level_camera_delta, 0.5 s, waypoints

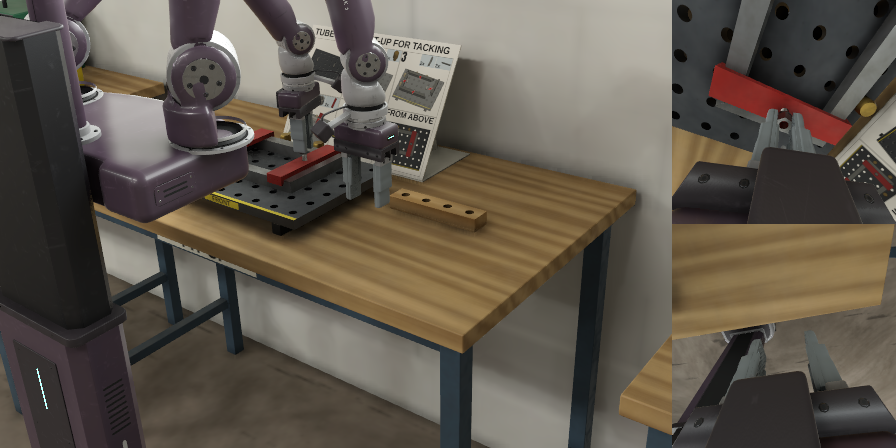R 20 571 1277, -1 100 0, 77 1 -64, 48. L -102 628 1671, 0 100 1, 42 -1 91, 16. Base. Camera 1603, -2 44 90, 100 5 0

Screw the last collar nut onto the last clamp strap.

R500500500500500500500 L500511500499500500484 B500500500
